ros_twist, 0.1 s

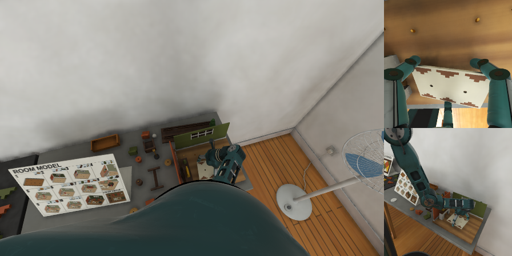R 444 -4 53, 2 9 -100, -12 -99 -9, 121, tips 0 -70 154, 51 29 154, -66 38 152. Base. Camera 99 17 922, 54 13 -83, 24 -97 0

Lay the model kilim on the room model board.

twist: {linear: {x: 0.001, y: -0.003, z: -0.023}, angular: {x: 0.00, y: 0.00, z: 0.00}}
gripper: {position: 0.106}
thumb: {thumb_x: 0.000, thumb_y: 0.000, thumb_z: 0.000}
index: {index_x: 0.000, index_y: 0.000, index_z: 0.000}
middle: {middle_x: 0.000, middle_y: 0.000, middle_z: 0.000}
cmd_vel: {linear: {x: 0.000, y: 0.000}, angular: {z: 0.00}}
